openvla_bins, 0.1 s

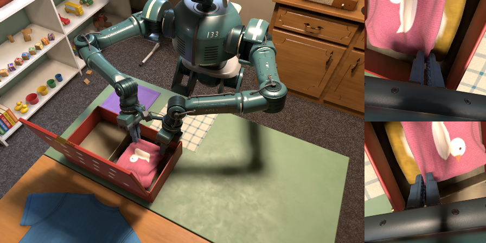R -175 63 1057, 7 84 53, -50 49 -71, 5. L -70 106 1025, -25 72 65, 41 -53 75, 6. Base. Camera 946, -1 -61 -79

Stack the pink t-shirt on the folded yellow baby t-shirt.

128 128 130 130 129 126 11 129 129 130 129 129 126 13 128 128 128
